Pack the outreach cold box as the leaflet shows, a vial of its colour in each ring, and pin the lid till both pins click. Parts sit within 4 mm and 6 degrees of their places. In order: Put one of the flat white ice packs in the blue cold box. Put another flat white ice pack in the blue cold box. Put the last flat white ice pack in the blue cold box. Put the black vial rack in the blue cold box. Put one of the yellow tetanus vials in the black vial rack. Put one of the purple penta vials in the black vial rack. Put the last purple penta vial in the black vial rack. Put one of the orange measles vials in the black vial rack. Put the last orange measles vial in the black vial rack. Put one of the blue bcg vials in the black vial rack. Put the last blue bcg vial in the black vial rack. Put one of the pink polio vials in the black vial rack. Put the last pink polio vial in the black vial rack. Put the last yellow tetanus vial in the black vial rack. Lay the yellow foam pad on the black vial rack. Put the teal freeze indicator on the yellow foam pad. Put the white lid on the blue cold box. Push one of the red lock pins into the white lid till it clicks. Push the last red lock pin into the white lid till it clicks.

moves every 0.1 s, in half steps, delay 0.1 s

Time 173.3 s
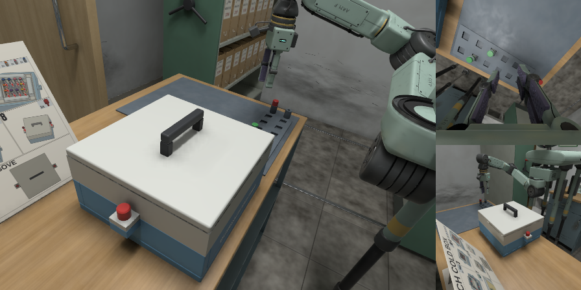C536 R552573444500600499501501600036e635537417

R557562595502524499500
R550566589502520499500
R540560573502512501500
R530552553502506501500
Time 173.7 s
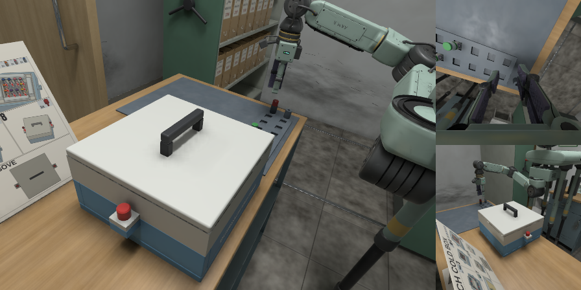C536 R563584461500600499516501599036e639543417

R517540532
R507530517
R502518507
R499510502
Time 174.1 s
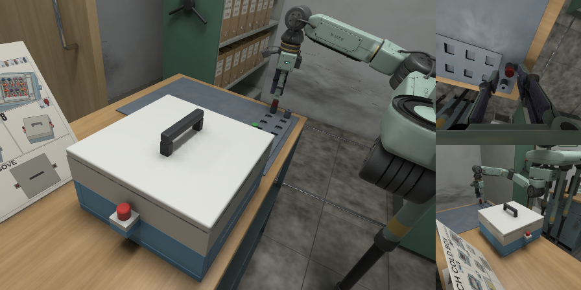C536 R567594470500600500519500598036e640548418

hold
hold
hold
hold
R500508500500502500500
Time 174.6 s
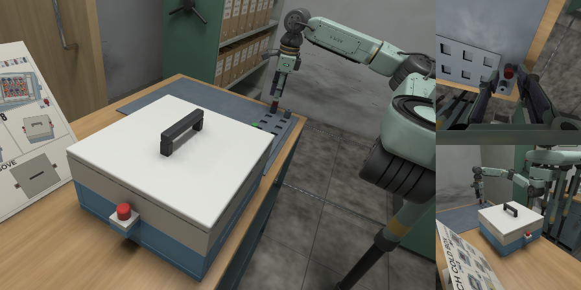C536 R567595470500600500519500598036e640549418

R499516502
R499524502
R498526501500500500479
R500518500
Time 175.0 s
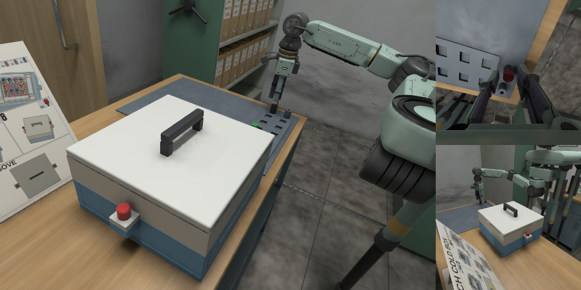C536 R567599470500600500520500598036e640550418

R500508500
hold
hold
hold
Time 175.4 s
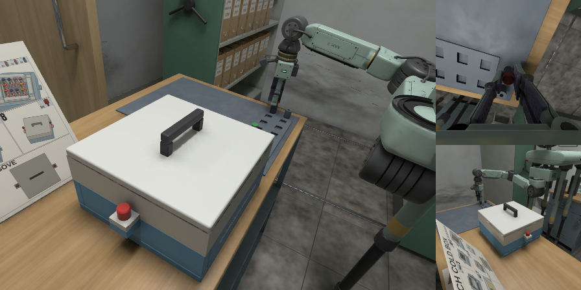C536 R567600470500600500520500598021e640551418

R500500500500500500492
R500490500
R500470500
R499440498
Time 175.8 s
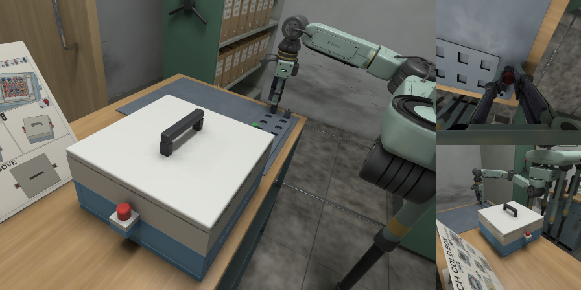C536 R567597470500600500520500598021e640550418

R497412495
R481408473500510500500
R453432435498526499500
R434458407498542499500
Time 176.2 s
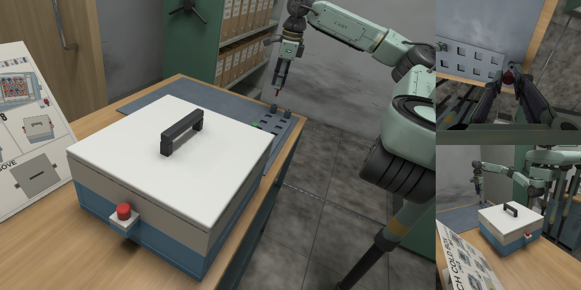C536 R564582466500600500525500597021e638542417

R428476394498556499500
R432484395498566499500
R435488398498570499500
R437490405499568502500e469480505
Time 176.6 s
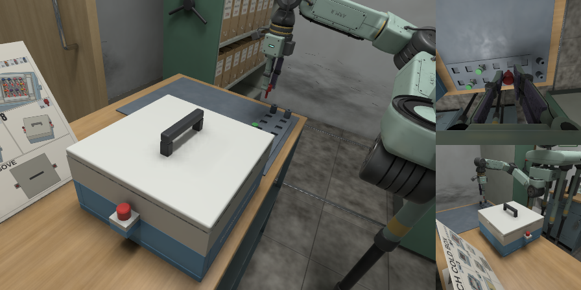C536 R550576445501600500563499578021e634533416

R436492407499568502500e463504518
R436494407498568501500e456506522
R435494405498568501500e443500522
R432490402500568500500e436490518
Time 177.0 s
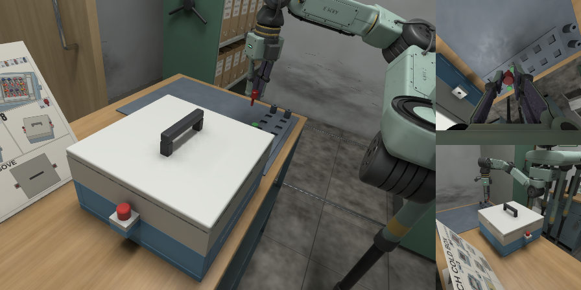C536 R536574425500600500592500538021e626530419

R430488399500568500500e424484515
R432490400498562501500e421488513
R438496408498552501500e424492510
R450506424499536502500e431498508
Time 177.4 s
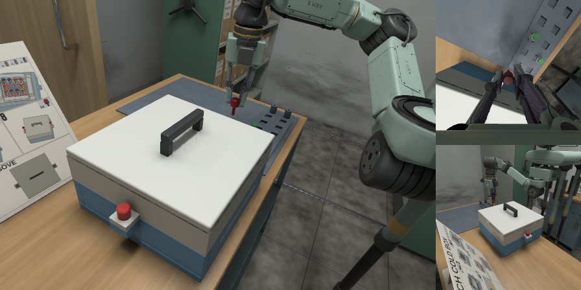C536 R520572401500600500599500488021e606527423

R463514445e441518513
R476518468e462526515
R490516486e483518509
R499508498498502499500
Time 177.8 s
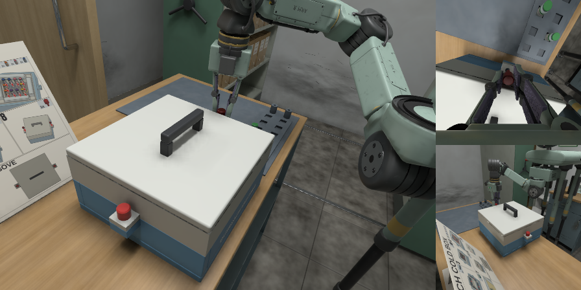C536 R514575393500600500598500481021e598529425

hold
R499500502500500500500
hold
R500500500
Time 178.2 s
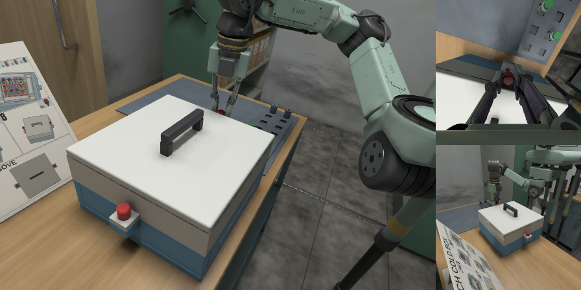C536 R514576393500600500598500480021e597530425

R500502500
hold
R498506499
R498508499
R500510500
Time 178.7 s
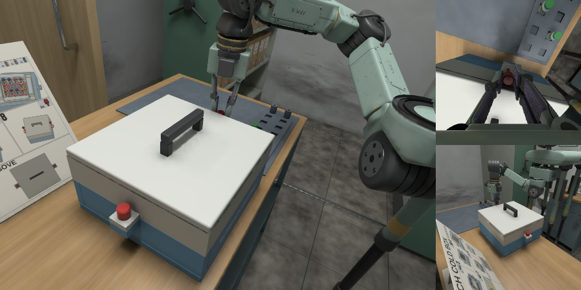C536 R514576393500600500598500481021e597530425

R500510500
R500510500
R500510500
R500510500
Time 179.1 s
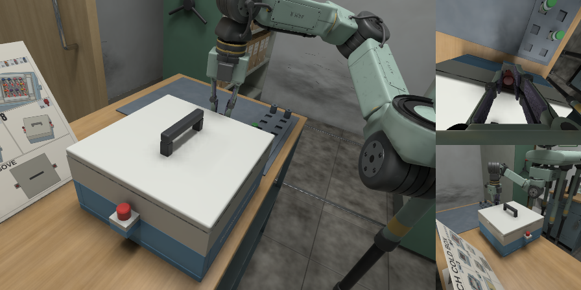C536 R514579393500600500598500481021e597531425

R500510500
R500510500
R500512500
R500514500
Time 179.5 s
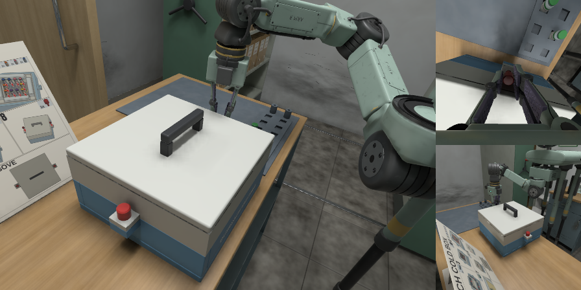C536 R514581393500600500598500481020e597532426

R501514502
R501514502
R499514502
R500516500
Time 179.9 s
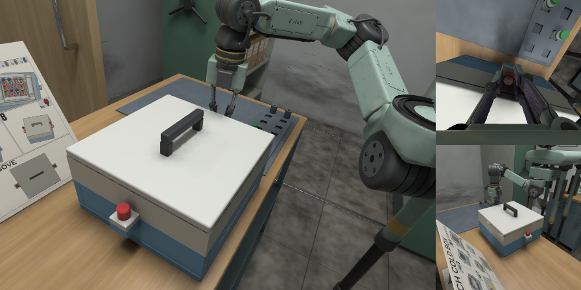C536 R514582393499600500598500481020e598533426

R500518500
R499518502
R499516502
R499514502
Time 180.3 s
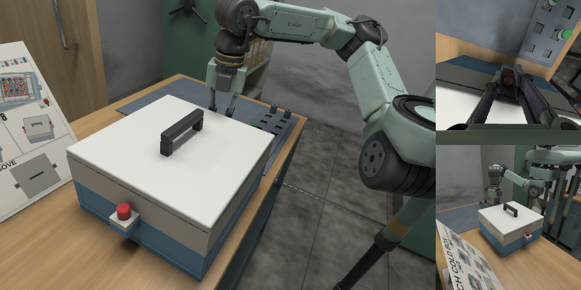C536 R514584393500600500598500481020e597533426

R499514502
R499502502500500500500
hold
hold
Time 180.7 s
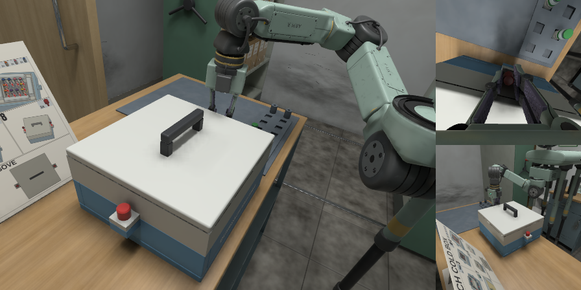C536 R514585393500600499598500481020e597534426

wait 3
R499500502
R499498502
hold
hold
R500498500502500501514
R500498500502500501506
R500498500500500500500
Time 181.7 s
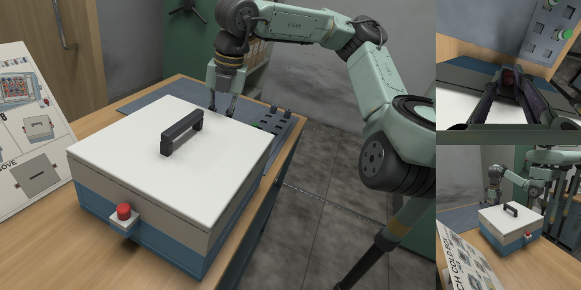C536 R514585393500600500598500480024e597533426

hold
R500488500
R500468500
R501446502502500501500
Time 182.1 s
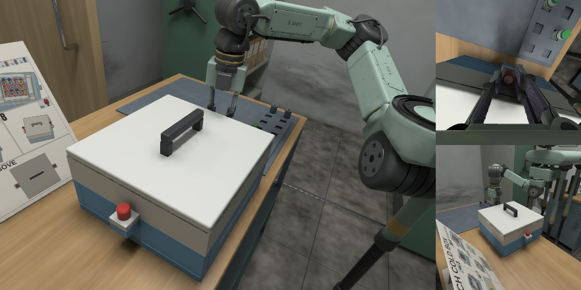C536 R514583393500600500598500481027e597533426

R504430507
R508426515501500498533
R513434525
R513444531500500500500
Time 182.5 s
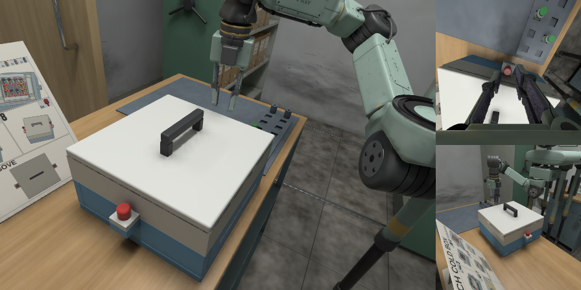C536 R515568396500600500598500481031e598527424

R514462529
R512476522
R509482517
R505488512
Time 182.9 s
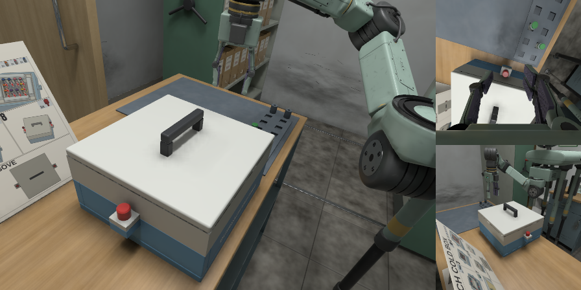C536 R518560401500600500598500481060e602525422

hold
R501500502
hold
hold
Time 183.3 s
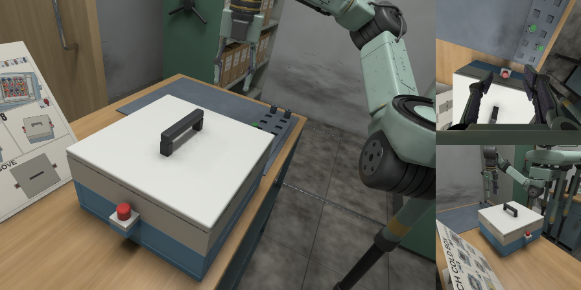C536 R518559402500600501598500481060e603524422

hold
hold
R498502499
hold
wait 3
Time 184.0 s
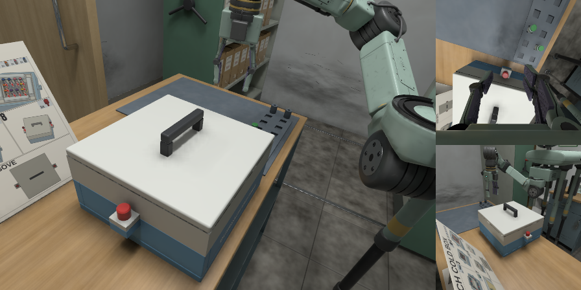C536 R518559402500600501598500481060e602524422

hold
hold
hold
hold
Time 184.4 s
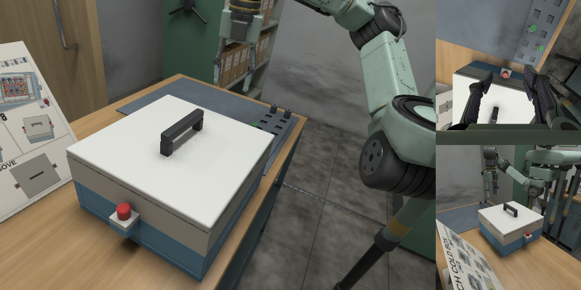C536 R518559402500600501598500481060e602524422

hold
hold
hold
hold
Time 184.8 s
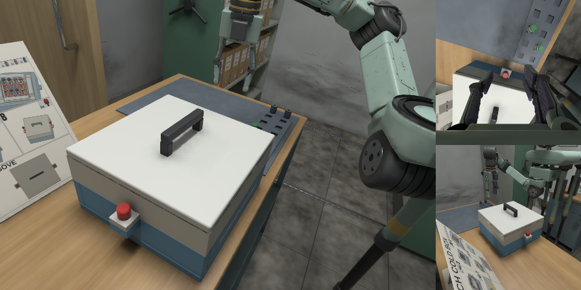C536 R518559402500600501598500481060e602524422

done
